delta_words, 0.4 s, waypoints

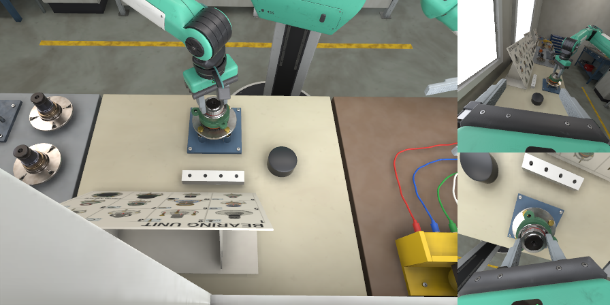R -36 586 441, 1 100 0, -88 1 -48, 49. L 373 411 280, -97 24 -7, -8 -3 100, 110. Camera 717, 0 89 46, 100 0 0

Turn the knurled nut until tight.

R left 1 tipaway 1 cw 51 close 12 L right 0 tipaway 0
